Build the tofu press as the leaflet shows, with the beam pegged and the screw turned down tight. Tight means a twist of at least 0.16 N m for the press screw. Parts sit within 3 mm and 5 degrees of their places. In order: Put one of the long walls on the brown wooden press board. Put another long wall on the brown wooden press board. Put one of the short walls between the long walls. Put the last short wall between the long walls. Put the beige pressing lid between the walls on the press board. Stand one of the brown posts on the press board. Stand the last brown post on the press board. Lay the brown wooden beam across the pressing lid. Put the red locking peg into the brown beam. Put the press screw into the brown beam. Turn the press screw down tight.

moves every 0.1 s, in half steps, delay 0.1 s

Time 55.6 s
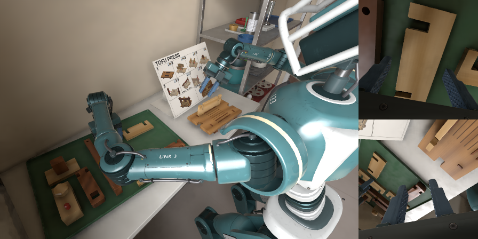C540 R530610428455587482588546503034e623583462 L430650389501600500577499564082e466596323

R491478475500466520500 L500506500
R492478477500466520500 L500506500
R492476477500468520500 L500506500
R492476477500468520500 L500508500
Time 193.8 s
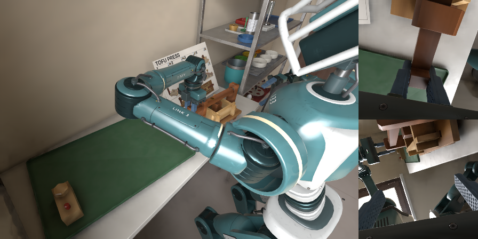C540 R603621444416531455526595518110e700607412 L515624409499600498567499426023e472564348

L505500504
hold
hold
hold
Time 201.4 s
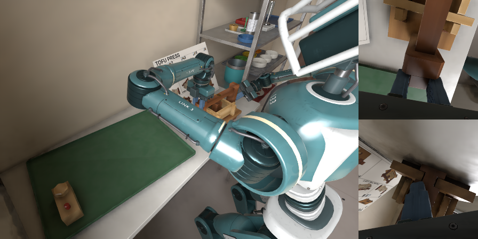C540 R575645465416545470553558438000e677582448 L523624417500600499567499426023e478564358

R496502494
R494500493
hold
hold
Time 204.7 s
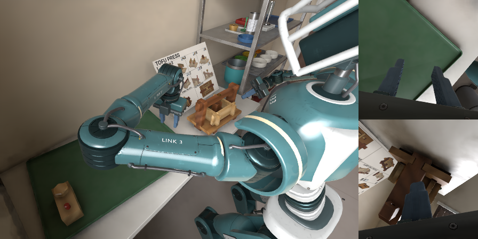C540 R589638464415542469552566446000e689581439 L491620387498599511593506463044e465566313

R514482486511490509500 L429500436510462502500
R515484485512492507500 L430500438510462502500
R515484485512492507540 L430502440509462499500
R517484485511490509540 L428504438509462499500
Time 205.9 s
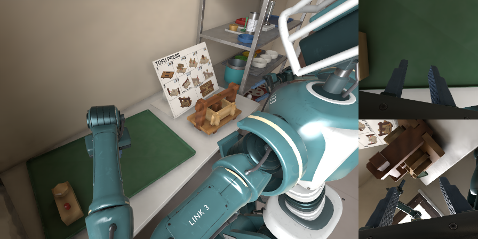C540 R600626455414535462546585475070e698582427 L446621345483595525588504547033e484583264

R516484487511490509536 L436504436508464501500
R516484487510492508500 L438506442508468501500
R516482487512492507500 L441512445506474500500
R516484487512490507500e511510479 L444520448504482500500
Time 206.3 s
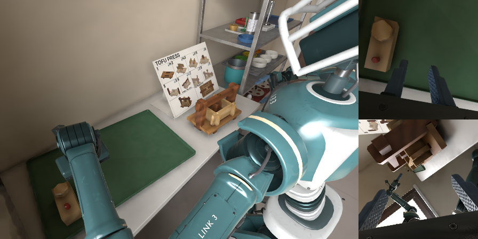C540 R603623453415533460542590486106e700583423 L433622332476594526574500567033e489586259

R515484485510490508500e508520480 L448528454502488501500
R515484485510492508500e507530477 L452534458
R514484486512492507500e508530475 L459534463
R512488488510492506500e506524481 L467530469500498500500
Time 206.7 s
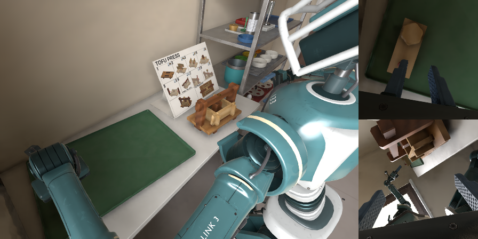C540 R607619450416532457537593496110e702587418 L422628322474593526569499573033e491587257

R508492490507494505500e503516488 L474524478
R504496495e500510496 L487514490
hold
hold
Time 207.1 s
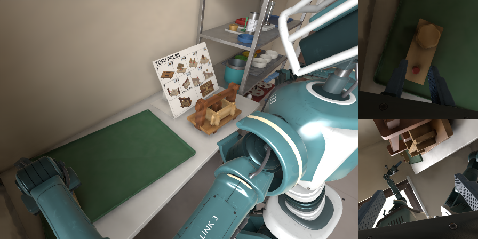C540 R608617448416531455534594502110e703591415 L418632318474593526568499573033e491587257

hold
L500506500
L500512500
L501520498
L502524496
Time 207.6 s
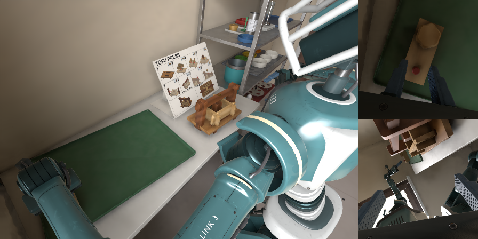C540 R608617448416531455534594501110e703591415 L418634318474593526568499573033e491587257

L503526499501500503500
L503526499
L503522499
L500514500
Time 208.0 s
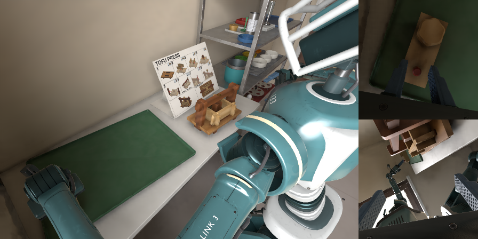C540 R608617448416531455534594501110e703591415 L418639318473593526568499573033e492587256

L500508500
hold
hold
hold
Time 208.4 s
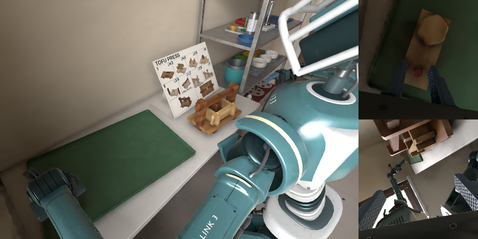C540 R608617448416531455534594501110e703591415 L418641318473593526568499573033e492587256

L500500500500500500466
hold
hold
hold
hold
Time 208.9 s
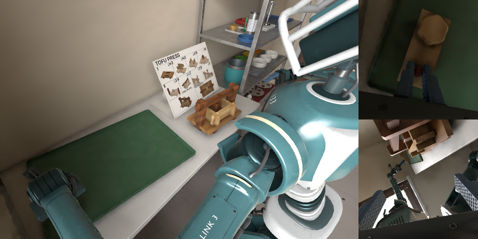C540 R608617448416531455534594501110e703591415 L418641318473593526568499573013e492587256

hold
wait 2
L500496500
L500492500
L502486501
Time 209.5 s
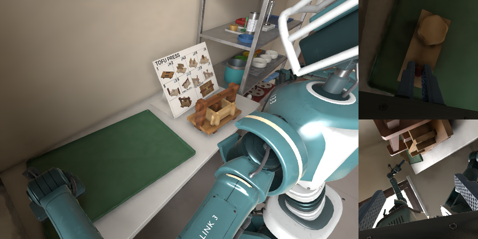C540 R608617448416531455534594501110e703591415 L418641318473593526568499573012e492587256

L502480501
L502474501
L501470503
L501466503
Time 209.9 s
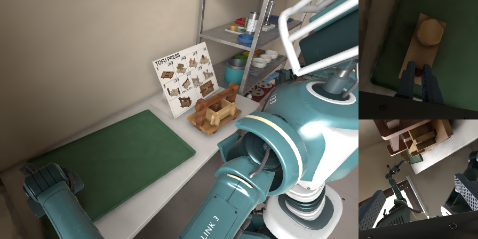C540 R608617448416531455534594501110e703591415 L418636318473593526568499573012e492587256

L502462501
L500466500
L500474500e496508505
L500486500e499508502
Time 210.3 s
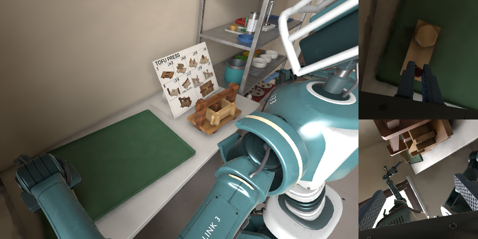C540 R608617448416531455534594501110e703591415 L419629318473593526568499573012e492586256

hold
hold
hold
L514488512500504500500
L529476529500510500500
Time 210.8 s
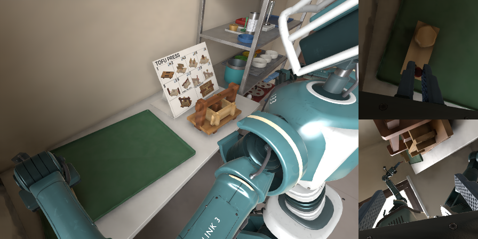C540 R608617448416531455534594501110e703591415 L419627318473593526568499573012e492587257

L542462544500518500500
L549456555500522500500
L555454560498522499500
L562458560499522497500
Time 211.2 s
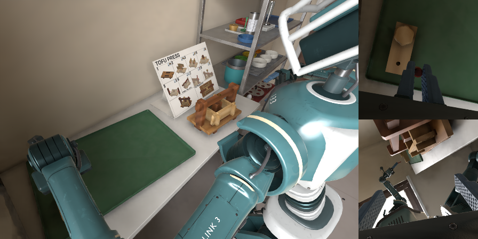C540 R608617448416531455534594501110e703591415 L427620327476593529576500565012e491586257

L564462564501524498500e483496515
L566468564501524498500e478494521
L570474566500524500500e477492523
L576478568500524500500
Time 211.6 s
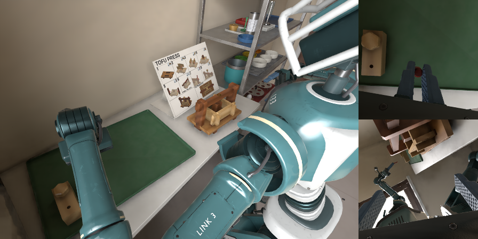C540 R608617448416531455534594501110e703591415 L440612340482593532586499551012e487585261

L579482570500524500500
L578486572501524498500
L578486574501526498500
L578484572501526498500
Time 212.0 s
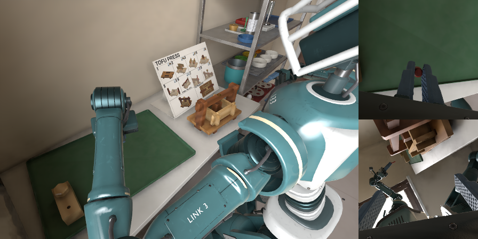C540 R608617448416531455534594501110e703591415 L456608356487593535594500535012e481581267

L578484572501524498500
L580482572502524501500
L580482574502526501500
L576482573501526498500e472458573
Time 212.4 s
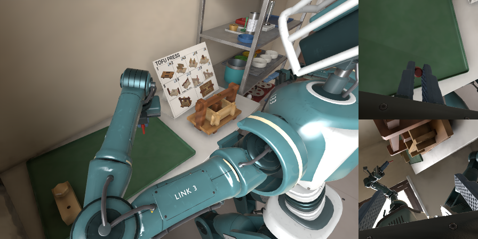C540 R608617448416531455534594501110e703591415 L473604372494593536599499517012e473574279

L578486572501524498500
L579486570500524500500
L583486571500526500500
L580486572501524498500
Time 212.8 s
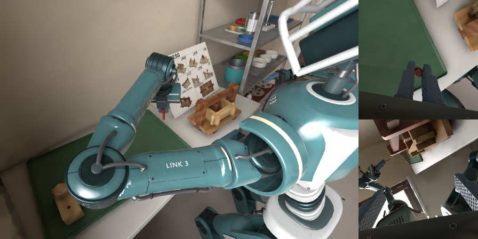C540 R608617448416531455534594501110e703591415 L492601389502593536600499496012e466564302

L578486574503524499500
L576486573502524501500e508466596
L577488571500524500500e515466595
L574490568500522500500e519474590
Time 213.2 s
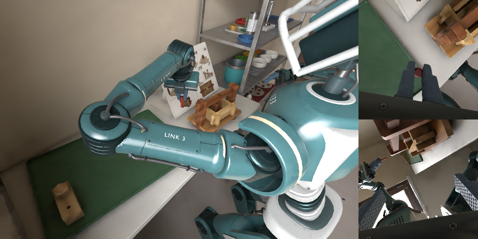C540 R608617448416531455534594501110e703591415 L507598403508593536598499480012e466558318

L573492563501520498500e523480585
L572494560503520499500
L570498560502518501500
L567502558500516500500
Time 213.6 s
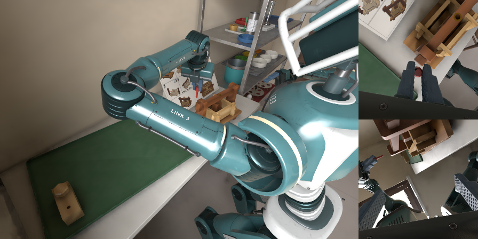C540 R608617448416531455534594501110e703591415 L522596418514593534594499465012e471553338

L566502556501516498500
L568500556503516499500
L568502556502516501500
L567504558500516500500
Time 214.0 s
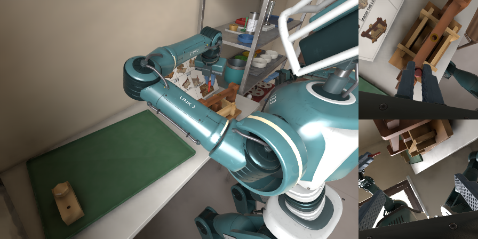C540 R608617448416531455534594501110e703591415 L537597430518593532589499454012e479553354

L569506559500516500500
L571504558503516499500
L571502558503516499500
L569502557500516500500
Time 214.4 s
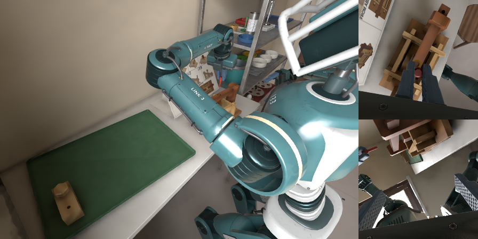C540 R608617448416531455534594501110e703591415 L552598443522593530582499443012e491554369

L569506557500516500500
L569508557502516501500
L562510554503514499500
L552510546503512499500
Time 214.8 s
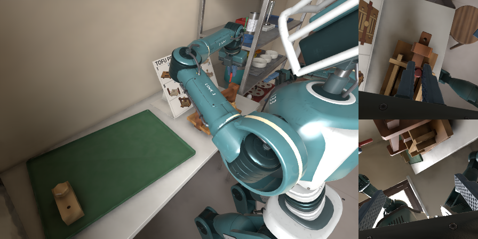C540 R608617448416531455534594501110e703591415 L567599456525593527575499434012e507557382

L539514536500510500500
L530520526500508500500
L517526516
L508528508502502501500
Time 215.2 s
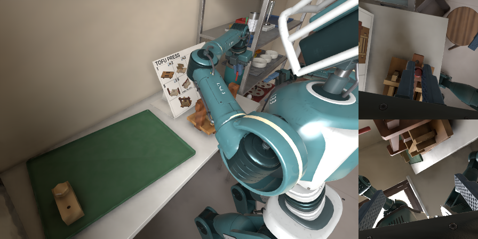C540 R608617448416531455534594501110e703591415 L576602464527593524569498428012e519560388

L501522503
L500518500
hold
hold
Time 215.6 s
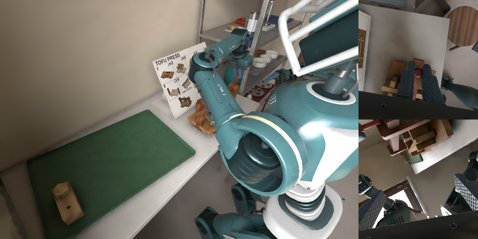C540 R608617448416531455534594501110e703591415 L577607465527593525569499427012e520563389

L500500500
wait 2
L501502498
L503502497
L503502499
L503504499
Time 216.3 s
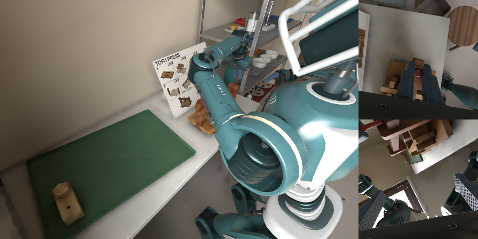C540 R608617448416531455534594501110e703591415 L577608465527593525569499427012e519563389

hold
hold
hold
L502500501
hold
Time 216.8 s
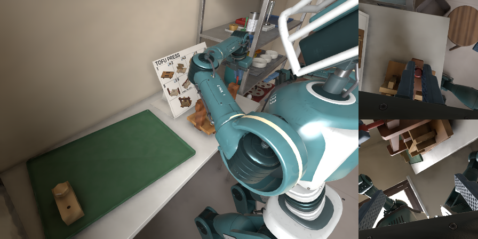C540 R608617448416531455534594501110e703591415 L577608464527593525569499427012e519563389

L502504501
L502508501
L500512500
L500512500
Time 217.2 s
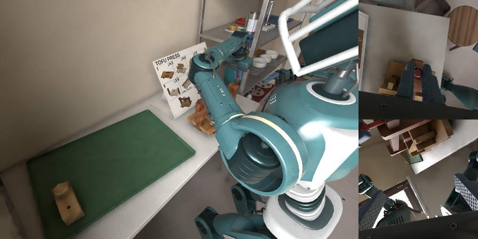C540 R608617448416531455534594501110e703591415 L578609465527593525569499427012e520564389

L498508499
L500506500
hold
hold
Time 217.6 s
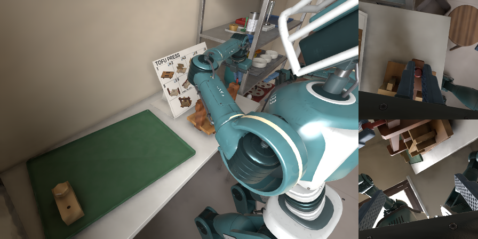C540 R608617448416531455534594501110e703591415 L578611465527593525569499427012e519565389

hold
L500504500
L500510500
L500514500
L500516500
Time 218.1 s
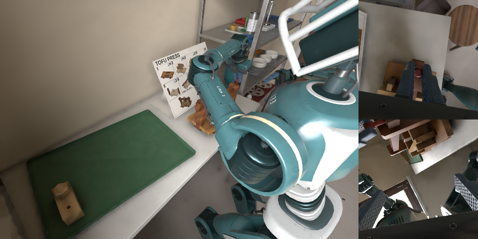C540 R608617448416531455534594501110e703591415 L578612465527593525569499427012e519565389

L498516499
L498514499
L500512500
L500510500
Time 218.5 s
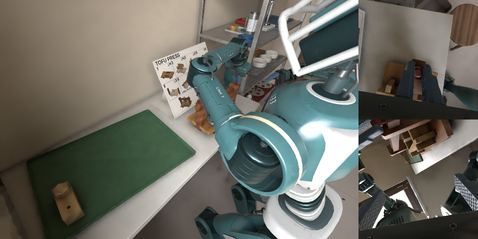C540 R608617448416531455534594501110e703591415 L577615465527593525569499427012e519567389

L500508500
hold
L499502502
hold
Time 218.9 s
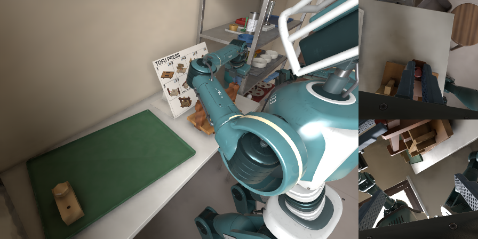C540 R608617448416531455534594501110e703591415 L577617465527593525569499427012e518568389

hold
hold
L500500500500500500516
hold
hold
